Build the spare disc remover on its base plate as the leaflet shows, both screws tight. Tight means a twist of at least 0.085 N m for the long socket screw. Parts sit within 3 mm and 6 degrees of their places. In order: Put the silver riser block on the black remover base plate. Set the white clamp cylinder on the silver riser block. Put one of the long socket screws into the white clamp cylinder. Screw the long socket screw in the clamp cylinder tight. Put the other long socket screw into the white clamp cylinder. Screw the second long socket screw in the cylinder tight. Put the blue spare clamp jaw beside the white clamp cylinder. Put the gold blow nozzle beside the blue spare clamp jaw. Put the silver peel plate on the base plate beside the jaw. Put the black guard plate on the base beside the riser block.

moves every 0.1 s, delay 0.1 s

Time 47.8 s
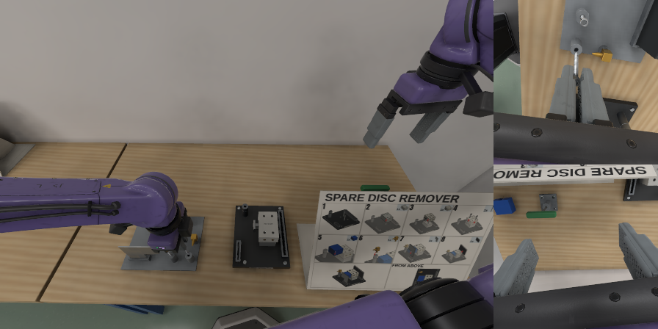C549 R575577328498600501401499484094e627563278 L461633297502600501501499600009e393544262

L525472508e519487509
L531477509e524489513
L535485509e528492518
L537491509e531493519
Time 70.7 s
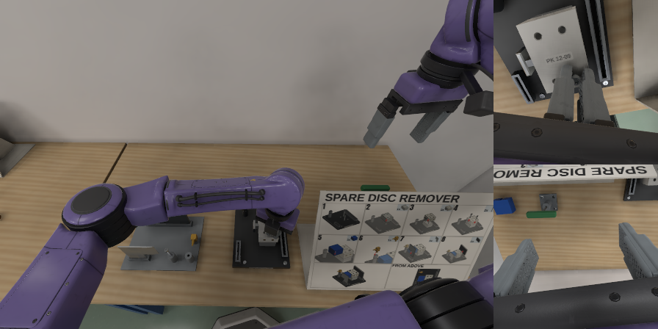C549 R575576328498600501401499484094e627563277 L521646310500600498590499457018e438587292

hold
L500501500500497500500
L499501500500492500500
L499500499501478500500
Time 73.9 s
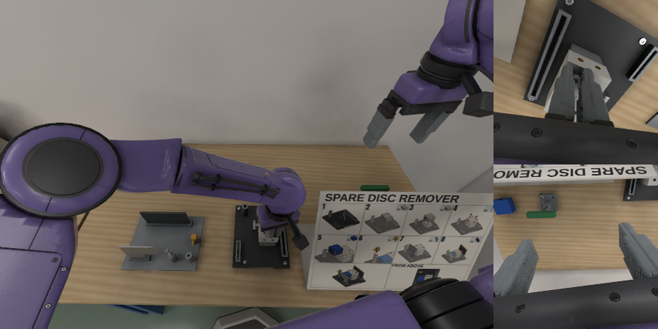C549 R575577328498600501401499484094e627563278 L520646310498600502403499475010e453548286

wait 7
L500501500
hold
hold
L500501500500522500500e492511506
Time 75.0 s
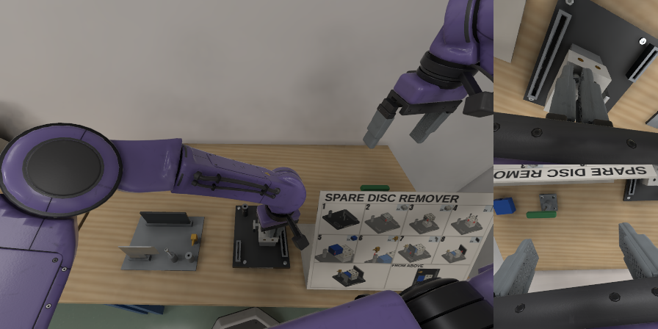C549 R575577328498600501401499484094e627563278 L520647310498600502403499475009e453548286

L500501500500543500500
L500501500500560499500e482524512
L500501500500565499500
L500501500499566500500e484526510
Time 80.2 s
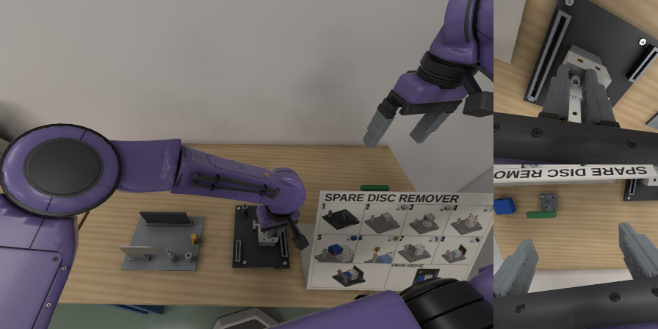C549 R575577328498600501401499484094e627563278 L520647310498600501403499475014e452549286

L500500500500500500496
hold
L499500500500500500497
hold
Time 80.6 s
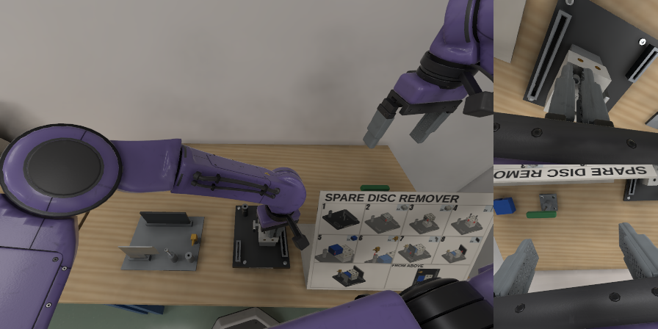C549 R575577328498600501401499484094e627563278 L520647310498600501403499475010e452549286

hold
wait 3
L500500500500521500500e492509505
L500500500500543500500
L500500500500560499500e483525512
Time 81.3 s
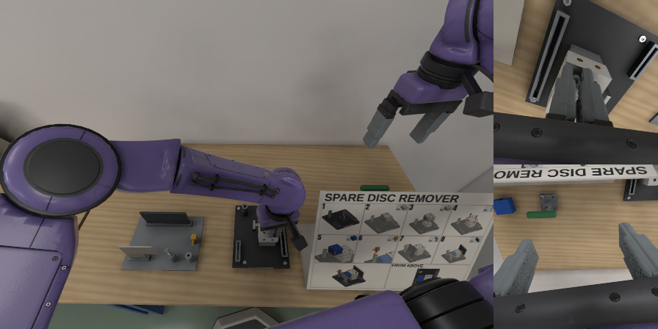C549 R575577328498600501401499484094e627563278 L519647310498600502400499494009e450551287

L500500500500565499500
L500500500500565499500e484526510
L500500500500565500500
L500500500500565500500e487525507
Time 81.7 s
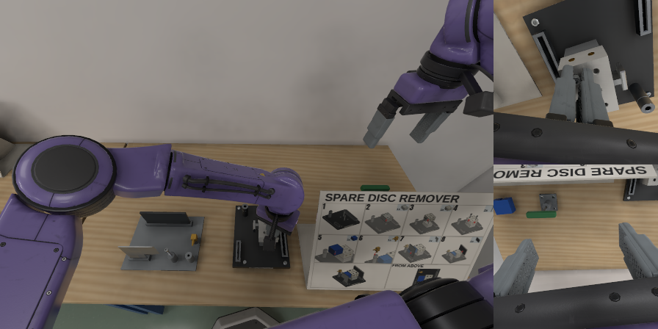C549 R575577328498600501401499484094e627563277 L519647310500600502418499557009e446557290

L500500500500565500500
L500500500500565500500e491527506
L500500499500565500500
L500500499500565500500e493526504
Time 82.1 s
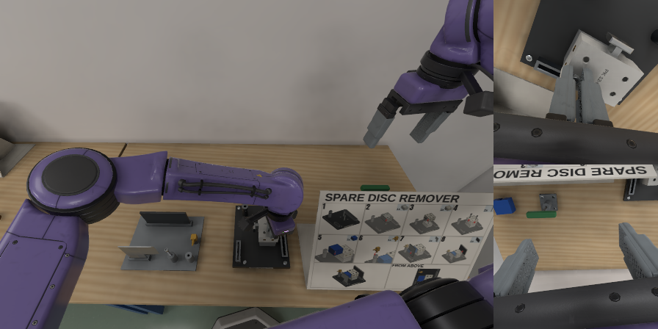C549 R575577328498600501401499484094e627563277 L520647310501600501480499598009e443565292

L500500499500565500500
L500500499499566500500e494525502
L500500499499566500500
L500500498499565500500e494525500
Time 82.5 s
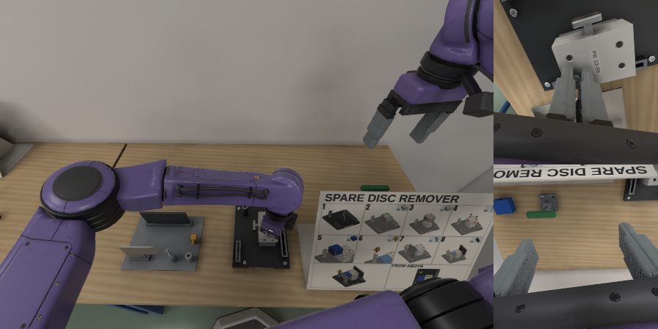C549 R575577328498600501401499484094e627563277 L520647310501600499562500578009e440575293

L500500498500565500500
L501500498500565500500e496525499
L501500498500566500500
L500500498499565500500e497524498
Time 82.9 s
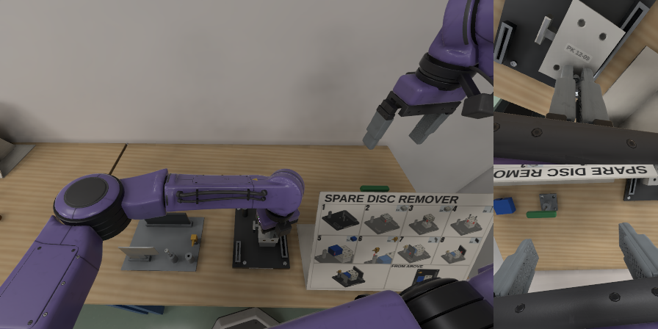C549 R575577328498600501401499484094e627563277 L521647310500600499599500514009e439583293

L500500498499562500500
L500500498499544500500
hold
L500500498500507499500
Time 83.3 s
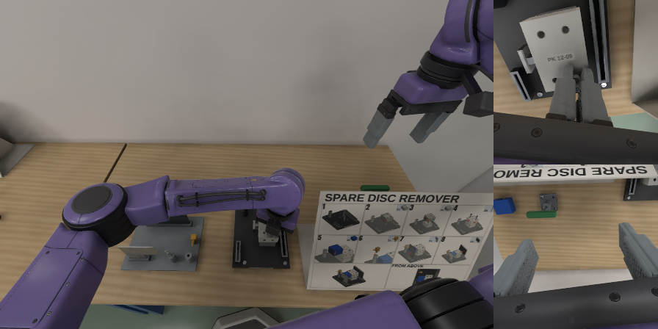C549 R575577328498600501401499484094e627563277 L521647310499600498591500458009e438587292

hold
hold
L500500498499499500509
hold
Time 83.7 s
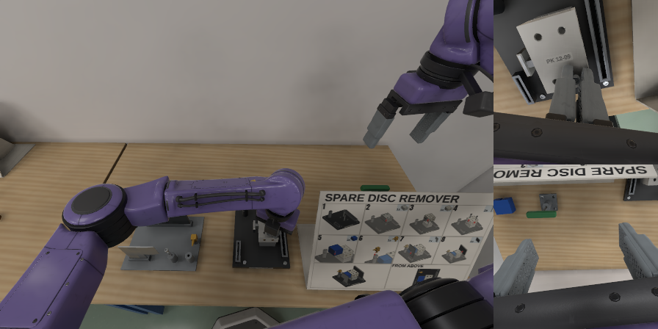C549 R575577328498600501401499484094e627563277 L521647310500600498590499456018e438588292

L499500499500496500500
L500500500500479500500e501494501
L500500500500458500500e499489501
L500500500500442500500
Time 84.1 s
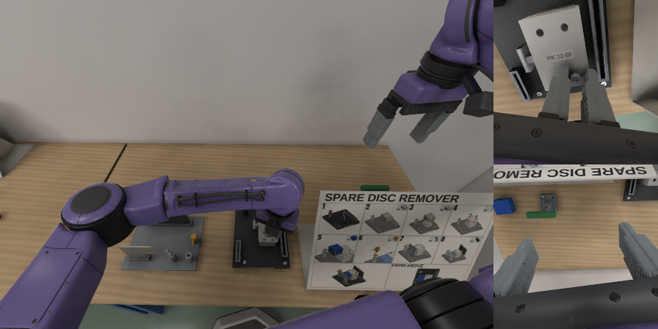C549 R575577328498600501401499484094e627563278 L521647310500600498595499468018e438587292

L500499500500436500500e503479502
L500499500500435500500e503478501
L500499500500434500500e502481501
L500499500500434500500
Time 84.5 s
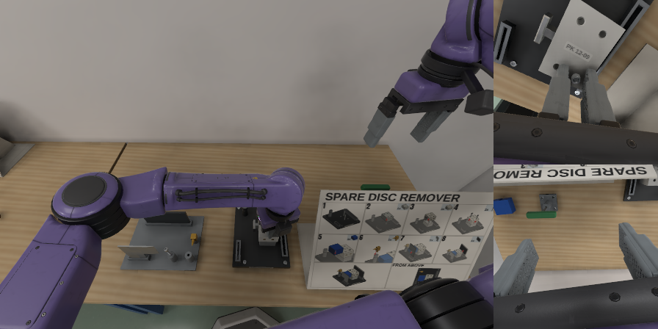C549 R575576328498600501401499484094e627563278 L521646310501600499587499549018e439579293

L500500500500435500500e506480500
L500500500500435500500
L500500500500435500500e504478498
L499500500500434500500
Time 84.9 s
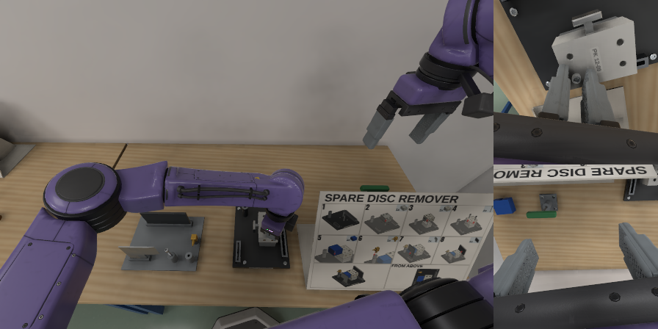C549 R575577328498600501401499484094e627563278 L520647310502600500529499596018e441572293

L500500500500435500500e507479497
L500500500500435500500
L500500500500435500500e510479496
L500499500500434500500
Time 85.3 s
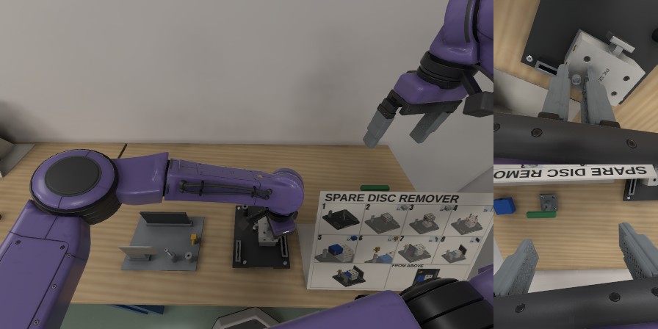C549 R575577328498600501401499484094e627563278 L520647310501600502454499589018e444563292

L500499500500435500500e511478494
L500499500500435500500
L500500500500435499500e512478492
L499499500500435499500
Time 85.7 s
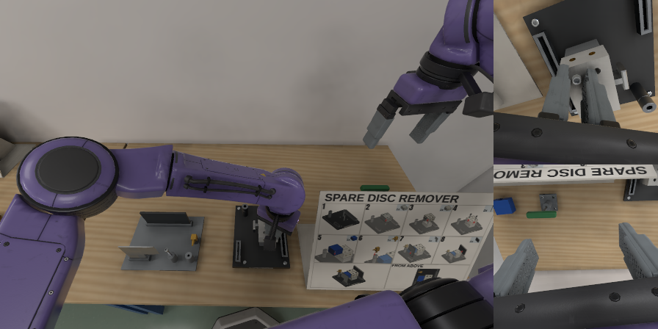C549 R575577328498600501401499484094e627563278 L520647310500600502409499541018e447558290

L499499500500438500500e513478490
L499499500500456500500
hold
L499500500500493500500
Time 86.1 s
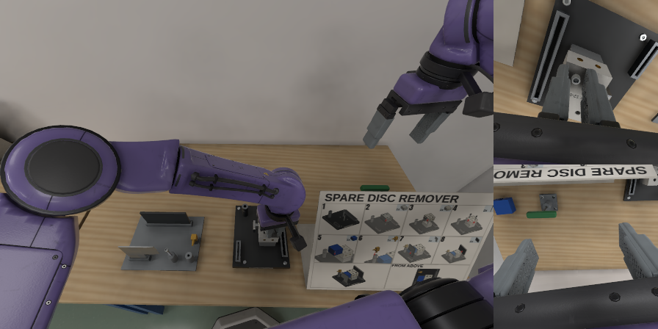C549 R575577328498600501401499484094e627563278 L520647310499600502403499476018e452549287

L499500500500499500496
hold
L500500500500500500496
hold
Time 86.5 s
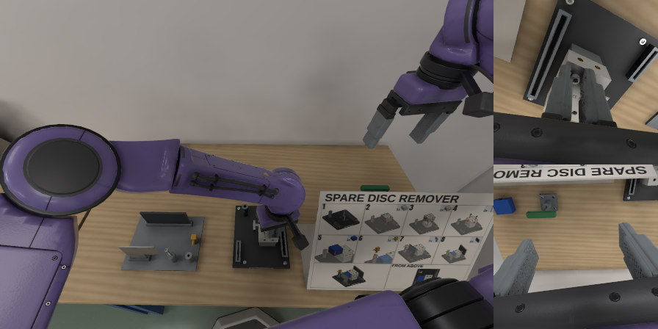C549 R575577328498600501401499484094e627563278 L520647310499600502403499475010e452549286

L500500500500500500497
hold
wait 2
L500500500500522500500
L500500500500543500500e488516508
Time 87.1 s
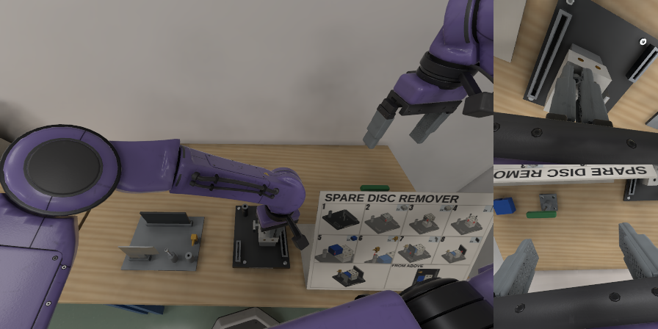C549 R575577328498600501401499484094e627563278 L520647310499600502403499475009e452549286

L500500500500560500500
L500500499500564500500e483527511
L500500499500565500500
L500500499500566500500
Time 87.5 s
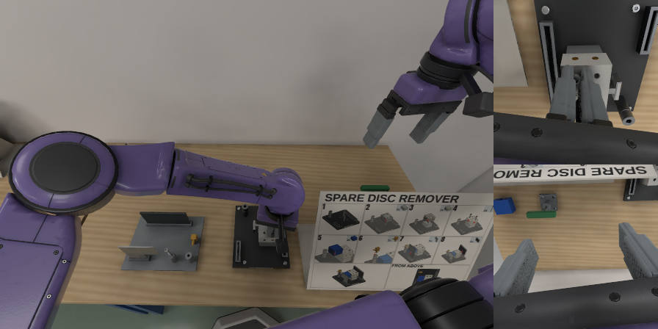C549 R575577328498600501401499484094e627563277 L519647310500600502408499540009e446557290

L500500499499565500500e488525507
L500500500499565500500
L500500500499565500500e489526505
L500500500500565500500
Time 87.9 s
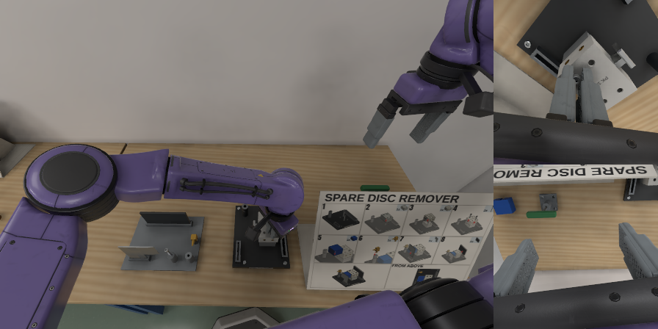C549 R575577328498600501401499484094e627563277 L520647310501600502453499588009e443564292

L500500500500565500500e491525503
L500500500500565500500
L500500500500566500500e492525502
L501501500500566500500
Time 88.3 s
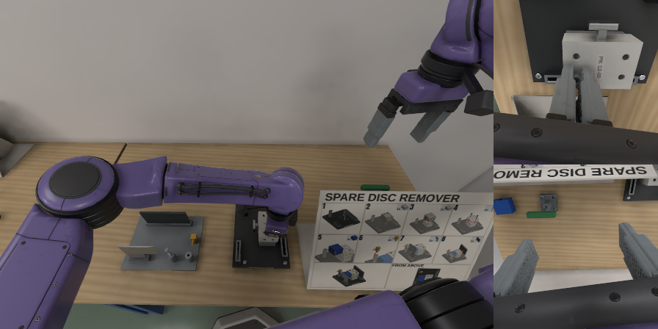C549 R575576328498600501401499484094e627562277 L520646311501600500527499596009e441571293

L500501500500565500500e495524500
L500501499499565500500e497524500
L500501499499565500500
L500501499499565500500e498523499
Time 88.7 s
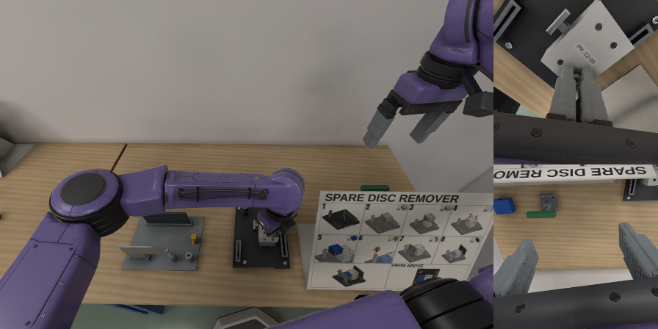C549 R575577328498600501401499484094e627563278 L521647310501600499587500550009e439579293

L500501499500565499500
L500501499500562499500e499522498
L500501499500544499500
L500500499500523500500
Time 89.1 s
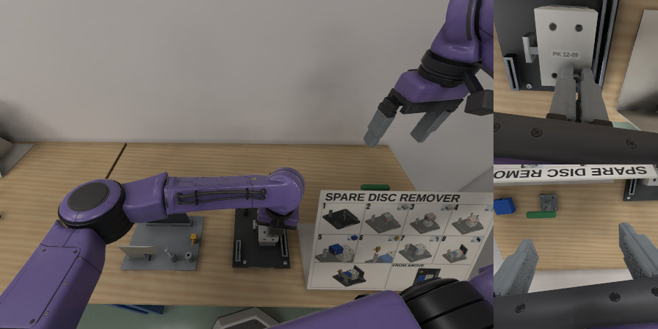C549 R575576328498600501401499484094e627562277 L521646310500600498595500468009e438587292

L500500499500507500500
hold
hold
L500500499500500500509
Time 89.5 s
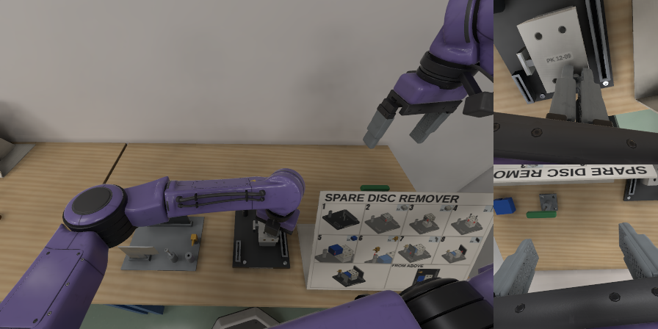C549 R575577328498600501401499484094e627563277 L521647310500600499590500457009e438588292

hold
hold
L500500500
L500500501500496500500
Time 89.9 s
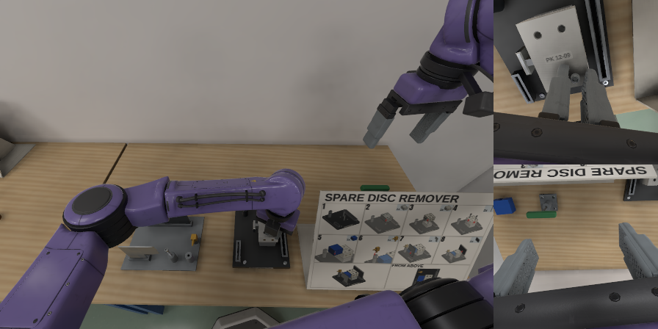C549 R575577328498600501401499484094e627563278 L521647310500600499590500457018e438588292

L500500500500479500500e501495501
L499500500500458500500
L499500499500442500500e501483502
L499499500500436500500
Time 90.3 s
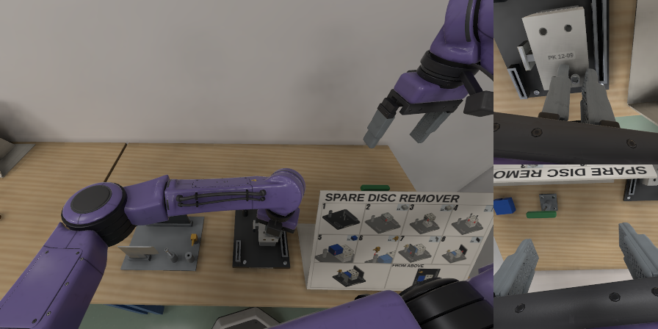C549 R575576328498600501401499484094e627562278 L521646310500600499599500484018e438584293

L500500500500435500500e503481501
L500499501500435500500
L500500500500435500500e503482500
L500500500500435500500
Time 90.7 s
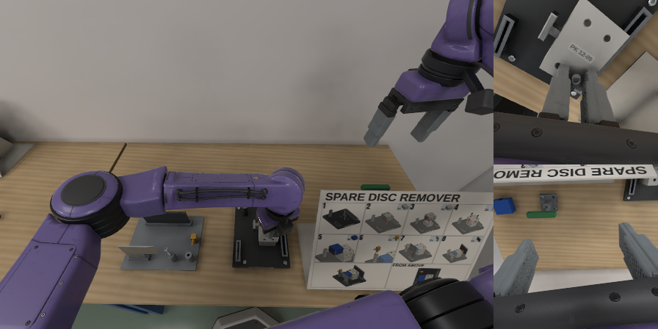C549 R575576328498600501401499484094e627562278 L521646310501600499582500557018e439576293

L500500499500435499500e503479499
L500500500500435500500e505477498
L500499500500435500500e506479498
L500499500500434500500
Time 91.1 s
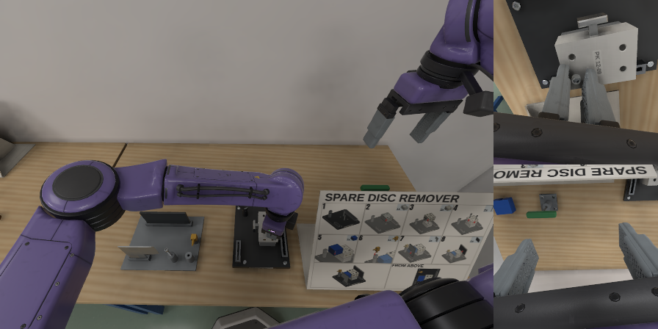C549 R575576328498600501401499484094e627563278 L520647310502600500529499596018e440571293

L500499500500434500500e509478497
L500500500500435500500
L500500500500435500500e509478495
L499500500500435500500
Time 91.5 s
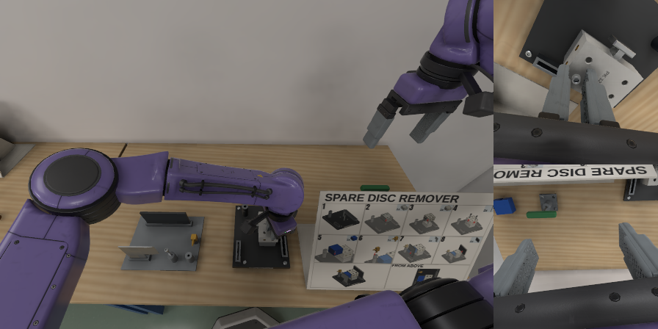C549 R575577328498600501401499484094e627563278 L520647310501600501454499589018e443564292

L499500500500435500500e511477493
L499499499500435500500
L500500499500435500500e513478491
L500499499500438500500
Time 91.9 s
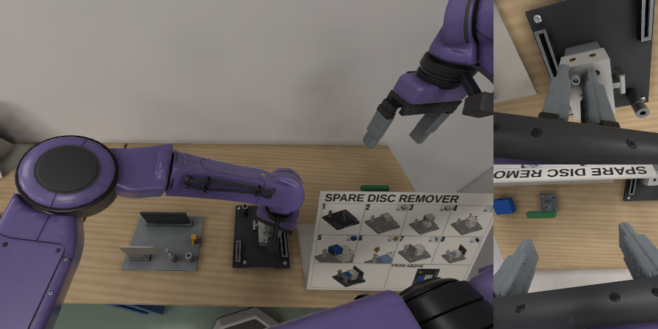C549 R575577328498600501401499484094e627563278 L519647310499600502403499523018e449554288

L500500500500456500500
hold
L500500500500493499500
L499500500500499499496
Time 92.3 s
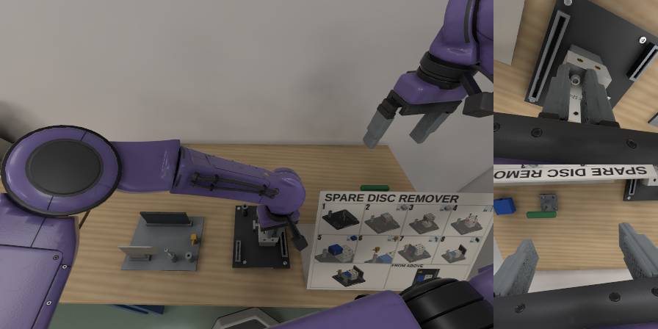C549 R575577328498600501401499484094e627563278 L519647310498600501403499475018e452550287

hold
L500500500500500500496
hold
L500500499500500501497
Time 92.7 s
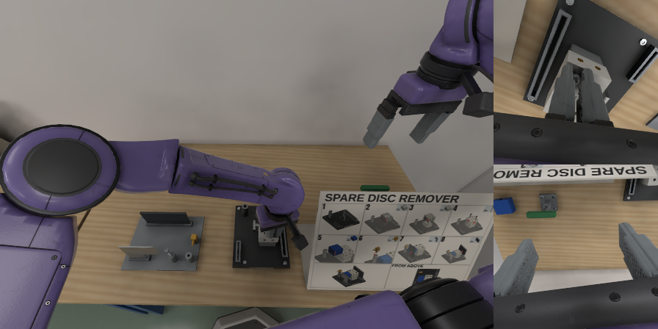C549 R575577328498600501401499484094e627563278 L519647310499600501403499475010e451550287

hold
hold
hold
hold
L500500500500522500500e492510505
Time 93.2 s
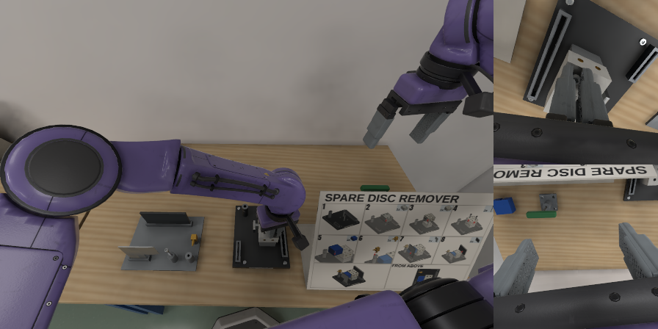C549 R575577328498600501401499484094e627563277 L520647309498600501403499475009e452549286

L500500500500543500500
L500500500500561500500e483524511
L500500500500565500500
L500500500500565500500e484525509
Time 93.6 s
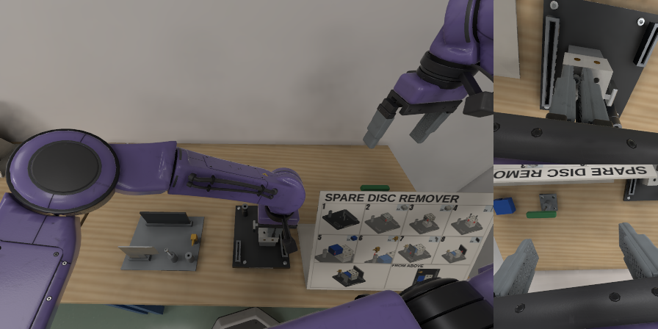C549 R575577328498600501401499484094e627563277 L519647310499600502402499522009e448556289

L500500500499565500500
L500500500499565500500e487527507
L500500500499565500500
L500500500500565499500e488525505
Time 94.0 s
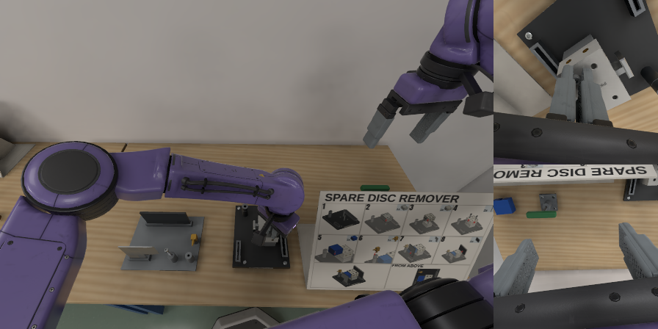C549 R575577328498600501401499484094e627563277 L520647310500600501445499584009e443564292

L500500500500565499500e490524504
L500500500500565499500e490525503
L500500500500565500500
L500500499500566500500e496524502
